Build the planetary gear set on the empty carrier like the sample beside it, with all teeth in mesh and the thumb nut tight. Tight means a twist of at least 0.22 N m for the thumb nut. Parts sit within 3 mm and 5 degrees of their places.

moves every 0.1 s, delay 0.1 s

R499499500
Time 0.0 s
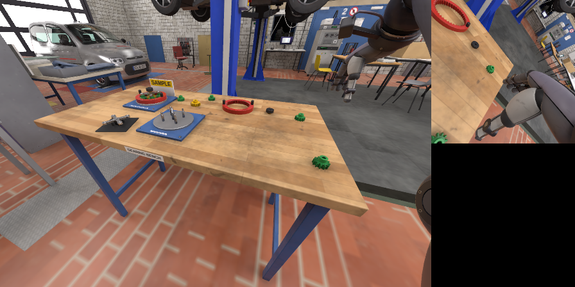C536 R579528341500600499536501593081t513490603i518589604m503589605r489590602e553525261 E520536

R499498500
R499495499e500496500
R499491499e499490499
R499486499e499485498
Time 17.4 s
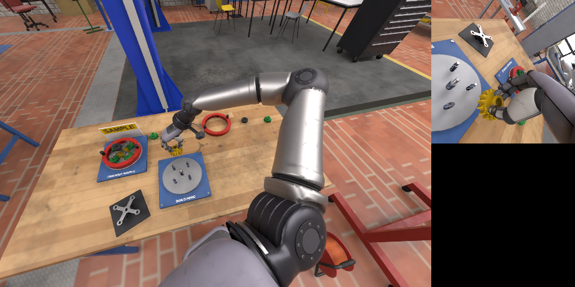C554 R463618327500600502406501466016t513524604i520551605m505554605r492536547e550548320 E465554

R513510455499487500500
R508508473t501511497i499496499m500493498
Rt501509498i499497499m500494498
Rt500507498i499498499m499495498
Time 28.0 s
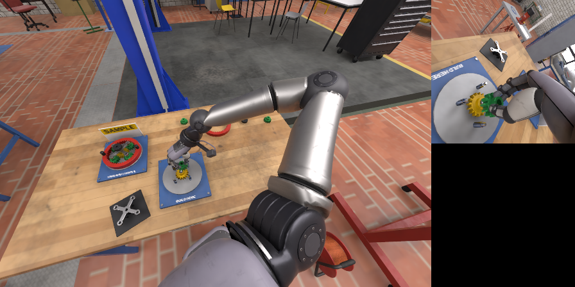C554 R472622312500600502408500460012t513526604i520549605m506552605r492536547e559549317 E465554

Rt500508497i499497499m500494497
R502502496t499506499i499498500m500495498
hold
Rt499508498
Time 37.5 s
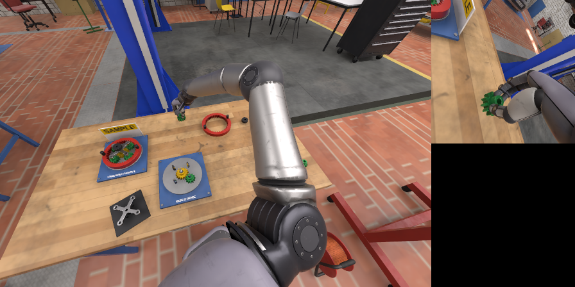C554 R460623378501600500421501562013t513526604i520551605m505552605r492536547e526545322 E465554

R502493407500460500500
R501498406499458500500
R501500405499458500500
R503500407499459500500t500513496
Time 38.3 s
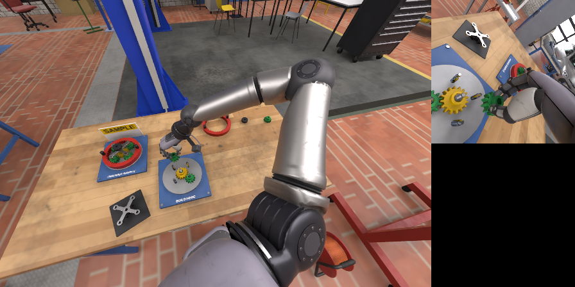C554 R462621320501600501402501479013t512526604i519551605m505552605r492536547e548543319 E465554

R502510451499485500500e493501503
R501509471e495502503
R500505486499496500500
hold
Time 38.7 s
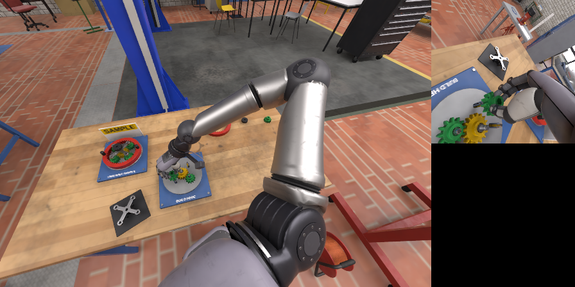C554 R462624305501600501407501463013t512526604i519551605m505552605r492536547e547543319 E465554

hold
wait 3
R499500499
R499501499
hold
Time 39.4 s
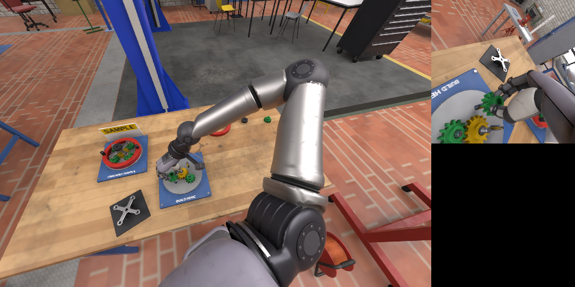C554 R462624304501600501407501462013t512526604i519551605m505552605r492536547e546543319 E465554

hold
hold
R500506499500501500500
R499514498501502500500
R500521498
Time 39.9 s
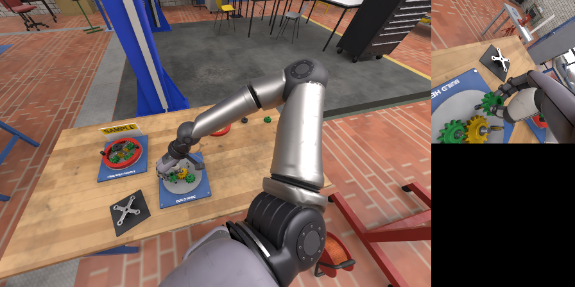C554 R462625304501600501407501463013t512526604i519551605m505552605r492536547e546543320 E465554

R500524498
R500524498
R500523499
R500516499
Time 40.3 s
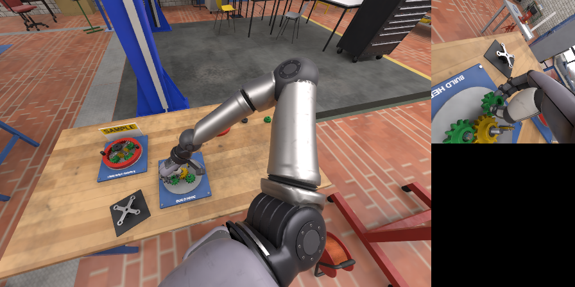C554 R462632304501600501407501464013t512527604i519551605m505552605r492536547e541543321 E465554

hold
hold
hold
hold
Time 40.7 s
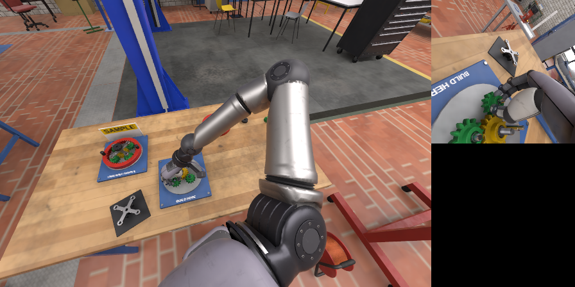C554 R462636304500600501407501464013t512527604i519551605m505553605r492536547e539544321 E465554

Rt501506498i500497499m500496498
R499497499t501500500i500499500m500499500
R500488499t500498500i500502500m500501500
R504478500t500497500i500503500m500503500
R518467503500498500500t500497500i500504500m500504500
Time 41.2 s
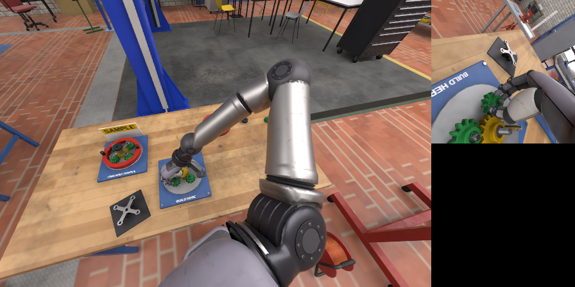C554 R463635304501600501407501464016t512525604i520552605m505554605r492536547e539544321 E465554

R537462506500496500500t500492500i500509500m500508500r500499502
R559468509500493500500t500484500i500516500m500515500r500499504
R573478511500491500500t501485500i500516500m500514500r500499504e599557465
R575489510499489500500r500499505
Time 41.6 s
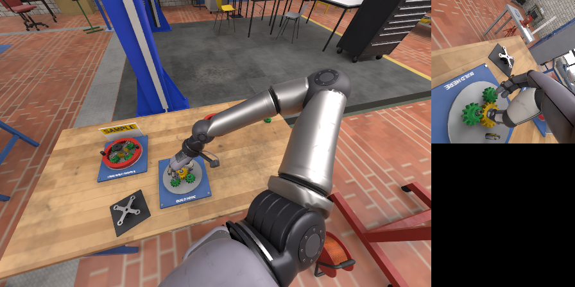C554 R476624307500600502408501460038t512515604i520564605m505565606r492535550e558547317 E465554

R569496508499488500500r500499504e572600453
R566500508499488499500t500498500r500499504e550601449
R571501510500487499500e533591443
R581501513500487498500e522573441
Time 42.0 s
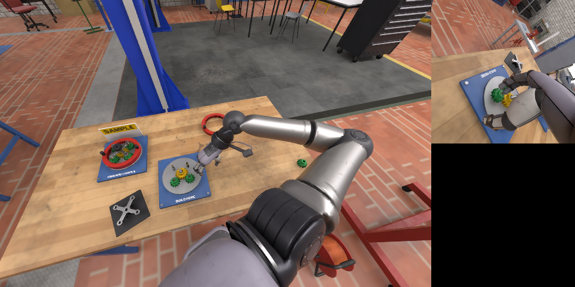C554 R498622310498600501414499448052t513507604i520572605m505572605r492534555e585576302 E465554

R588500514500486498500e515554444
R589500512500485498500e511532452
R588501511500484498500e513507461
R586501511500484498500e516485468
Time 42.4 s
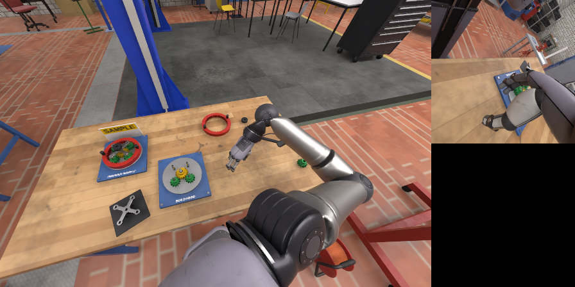C554 R526622315498600502424500435052t512507604i520572605m505572605r492533555e591597283 E465554

R587501513499484498500e517471475
R587499515500485498500e516463482
R588498516500485498500e513459489
R587499517500486498500e510457495
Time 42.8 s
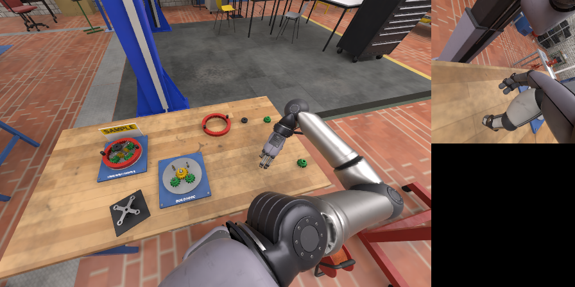C554 R555622319499600501436500423052t512507604i520572605m505572605r492533555e596591273 E465554

R587502516500486499500e506455501
R584508515500487499500e503456507
R578517513500489499500
R566526512501491498500
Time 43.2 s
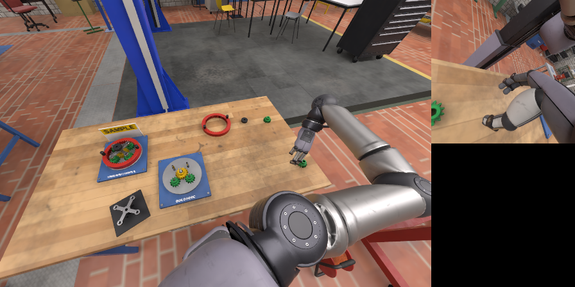C554 R584624324498600501448499414052t512507604i520572605m505572605r492533555e599577272 E465554

R545530509501493498500
R526527505
R512518502
hold
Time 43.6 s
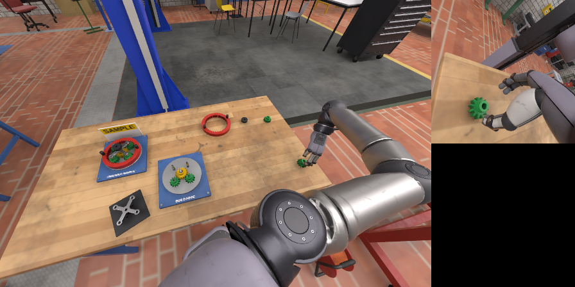C554 R598633327499600501454500411052t512507604i520572605m505572605r492533555e597574277 E465554

hold
Re497481508
Re497480508
hold
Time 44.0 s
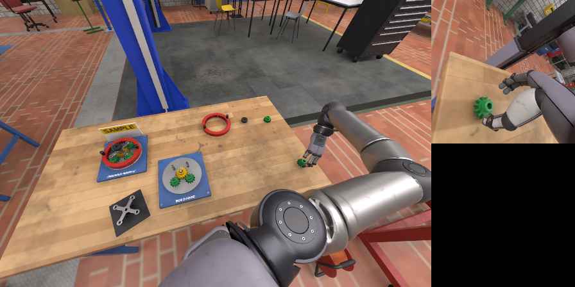C554 R599634327500600501455501411052t512507604i520572605m505572605r492533555e597574278 E465554

hold
hold
hold
hold
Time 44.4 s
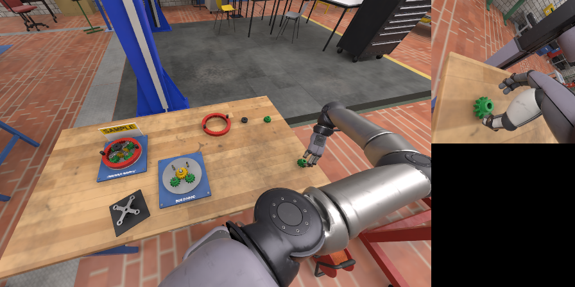C554 R599634327500600501455501411052t512507604i520572605m505572605r492533555e597569279 E465554

hold
hold
R498499500
R498499501
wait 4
R498506500t500508500i500493500m500493500
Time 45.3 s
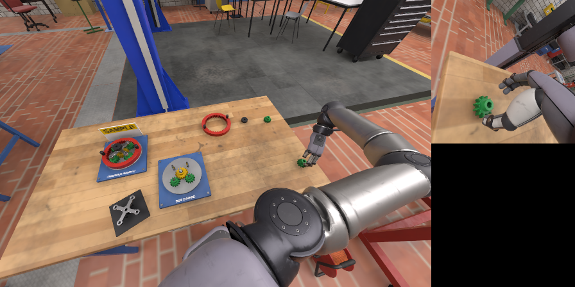C554 R599634327500600501455501411052t512507604i520572605m505572605r492533555e597569280 E465554

R497512500t500513500i500488500m500488500
R496516501t500513500i500488500m500488500
R497516501t500511500i500488500m500488500
R498513501t500509500i500489500m500492500
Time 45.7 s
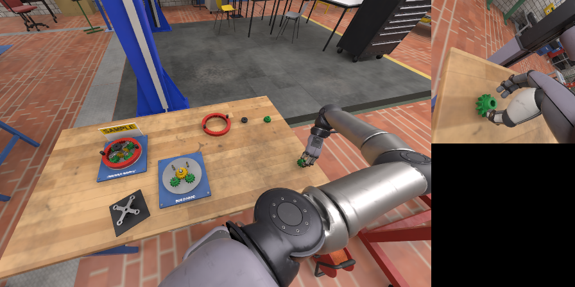C554 R598638328500600501455501411030t512518604i520561605m505560605r492533555e596569281 E465554

R499509500t500508500i500495500
R499505500t500503500i500495500m500495500
R499502499t500498500i500499500m500499500
Rt501503499i499496499m500497499r500500499
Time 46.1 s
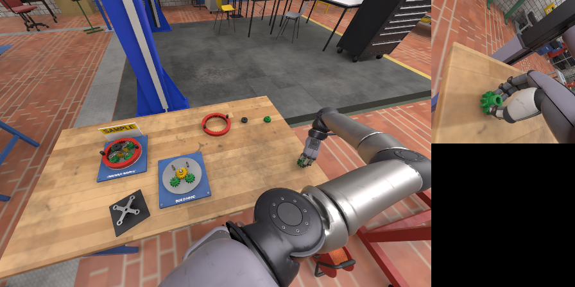C554 R598641328500600501455501411016t512524605i520553606m505553606r492533555e596570282 E465554

Rt501510497i499494498m500496498r500500498
Rt502515496i499492498m500494497r500500497
Ri499493498
Rt502514496i499491498m500493498r500500498
Ri499491497r500500498
Rt502512496m500494498r500500498
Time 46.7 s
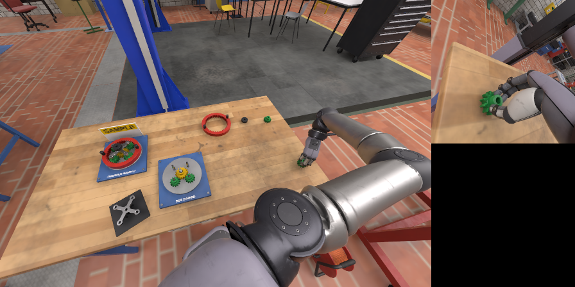C554 R598641328500600501455501411013t512526604i520552605m505551605r492534552e596570282 E465554

Rt502514495r500500498
R499497500t501509497i499494498m500497498r500500498
R499493500t501509498i499495499r500500498
R499486500r500501498
R499482500i498494498
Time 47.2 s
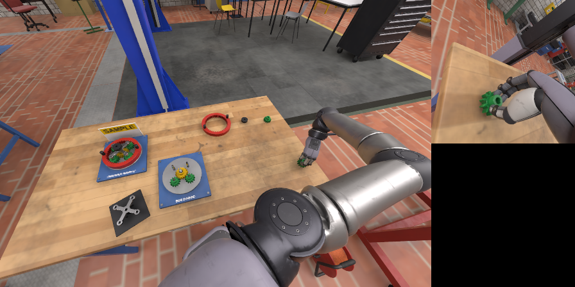C554 R598641328500600501455501411013t512525604i521551605m506551605r492534549e596570282 E465554

R499485500
R499491500
Ri499495498m499497499r500501499
hold
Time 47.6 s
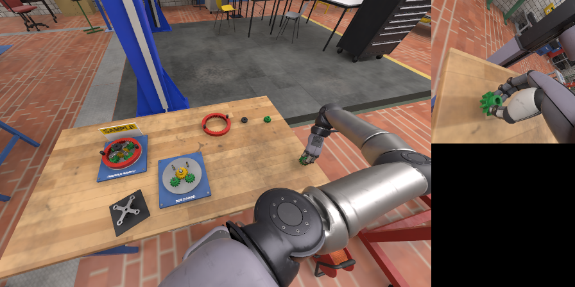C554 R598636328500600501455501411013t512525604i520551605m506551604r492534548e596569280 E465554

hold
R497489499t502510497i499494498r500501499
R491478498500502500500
R476466497500504500500
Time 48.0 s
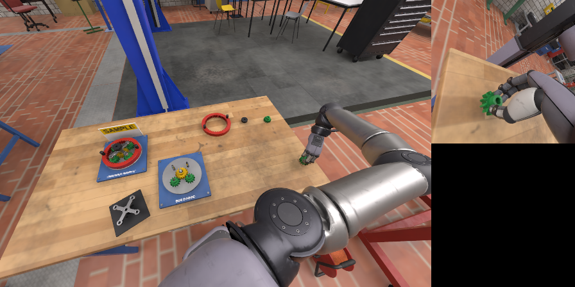C554 R598635328500600501455501411013t512525604i520552605m505551605r492536547e596569280 E465554

R459461496500507500500e503490488
R441466496500509500500e502488491
R429475495499511500500t501511497i499492498m500496499
R421485494499513500500t501513496m500495498
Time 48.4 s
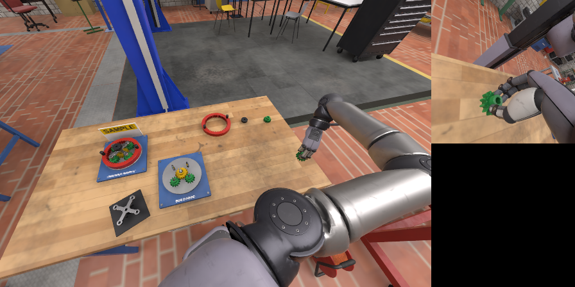C554 R587624327500600502449501414013t513526604i520552605m505551605r492536547e597567276 E465554

R416492494499514501500t501514495i499491497m500494498
R414496494500516501500
R412498494500516501500t502513496m500495498
R412499495500517501500
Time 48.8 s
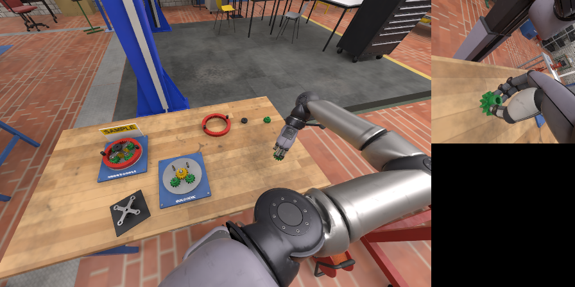C554 R561621325501600501437502423012t512526604i520551605m505550605r492536547e597567277 E465554

R411500495500517501500
R411499495500518501500
R410498494500518501500
R411498494500518501500
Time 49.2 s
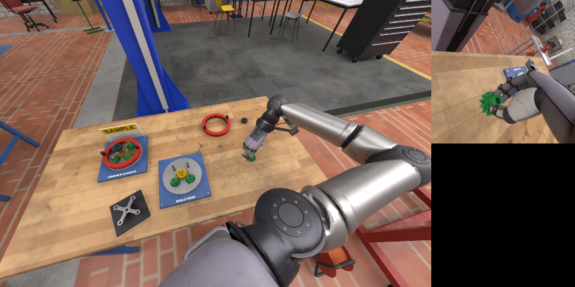C554 R533621324501600501423502436012t512526604i520551605m505550605r492536547e595569285 E465554

R411498494500517502500
R412499494500516502500
R411499493500516502500e457515551
R411499492500515501500e449516550
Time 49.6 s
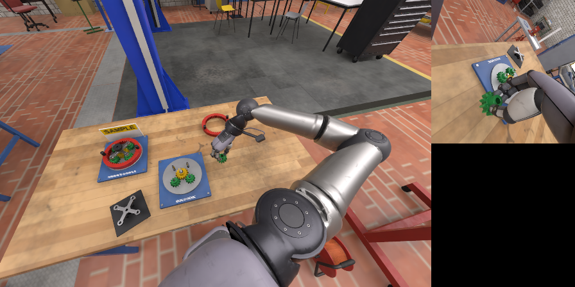C554 R504621322501600501412502452012t512526604i520551605m505550605r492536547e586572300 E465554

R411500491500514501500
R414503492500512501500
R420506494501510501500
R437510496501508501500
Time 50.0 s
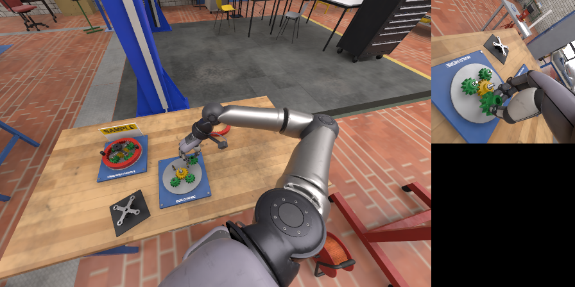C554 R476621320502600500406502467012t512526604i520551605m505550605r492536547e568577317 E465554

R455511497501506501500
R474509498
hold
Rt502511497i498493498m500496499
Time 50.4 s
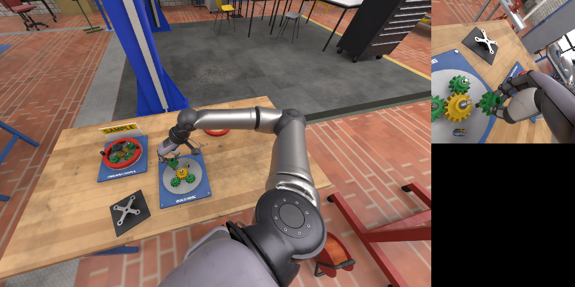C554 R459624319501600500403501474012t512526604i520551605m505550605r492536547e554579324 E465554

R498500499t502508498i498494498m500497499
hold
Ri499494498
R499503499500499500500m500498499
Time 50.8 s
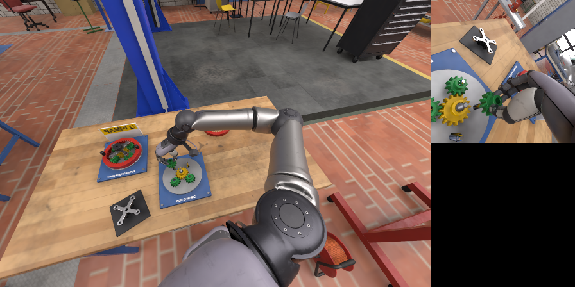C554 R458624319501600501403501474013t513526604i520551605m505550605r492536547e553579324 E465554

R500510499500498500500
R500517499500497500500
R500522499e500511499
R500524499
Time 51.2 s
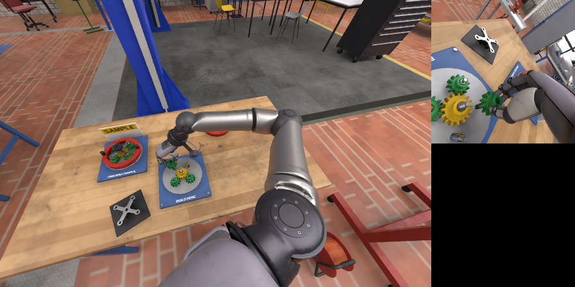C554 R458627319501600501404501473013t513525604i520551605m505550605r492536547e553580324 E465554

R500524499
R500520499
R500512499
hold
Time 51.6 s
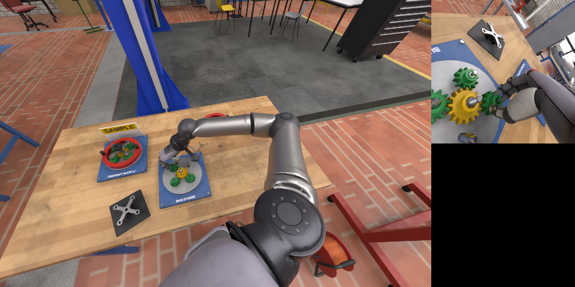C554 R458635319501600501404501471013t513526604i520551605m505550605r492536547e552583324 E465554

hold
hold
hold
Rt500509498
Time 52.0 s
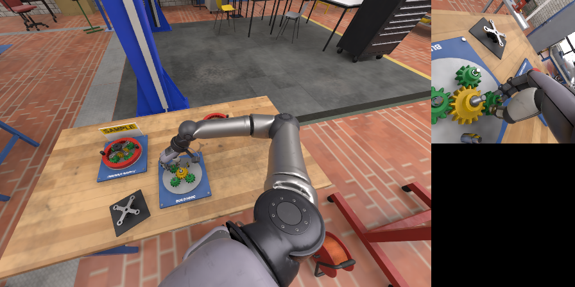C554 R458636319501600501404501471013t513526604i520551605m505550605r492536547e552583324 E465554

hold
R501500499
hold
Rt501507498
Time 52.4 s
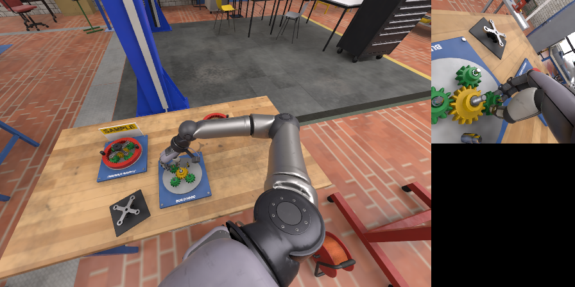C554 R458636319501600501404501472013t512526604i520552605m505551605r492536547e552583324 E465554

hold
Rt501506498i499494498
Rt501507498
Rt501509498i499493498m500496499
R500499499t500504499i499496499m500498499
Rt500499500i500499500m500499500
R500493499t500498500i500501500m500502500
R500483499500501500500t500497500i500503500m500503500
R508471505500503500500t500496500i500504500m500504500
R521461514500506500500t500492500i500509500m500509500r500499502
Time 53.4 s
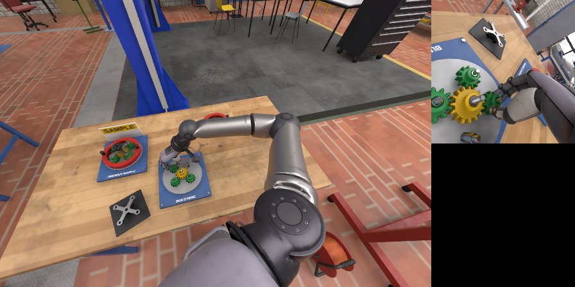C554 R459634319501600501404501472017t512524604i520554606m505553605r492536547e553582323 E465554

R539462525500511500500t501485500i500515500m500516500r500498505
R555470536500515500500t501486500i500515500m500516500r500498506
R567481543500518500500r500498505
R572489546500521500500t500495500r500500504
